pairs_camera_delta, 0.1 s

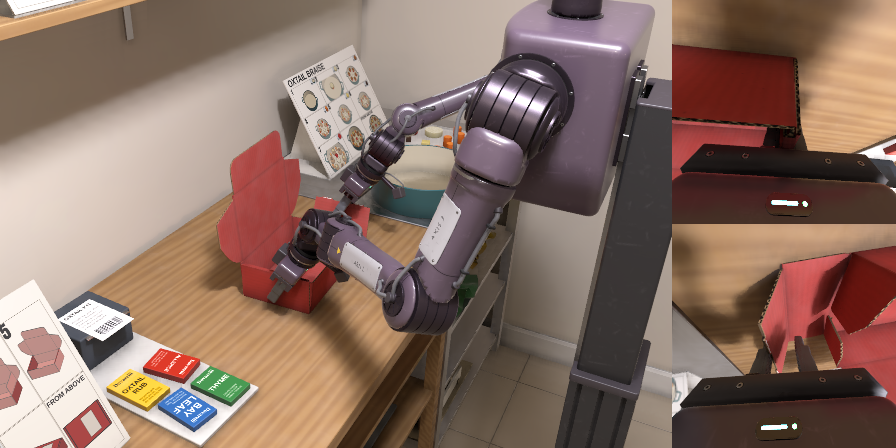R 9 -29 1737, -51 69 52, -41 34 -85, 30. L -124 144 1496, -46 66 59, -40 44 -80, 9. Base. Camera 885, 2 -87 -49

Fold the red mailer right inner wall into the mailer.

R: position x=-1 y=+1 z=-1 rotation rx=+0.4 ry=+0.0 rz=+0.0 grip=-30 | L: position x=+0 y=+3 z=+3 rotation rx=+0.1 ry=-0.5 rz=+0.6 grip=-2 | base forward=+0 left=+0 turn_left=+0.0
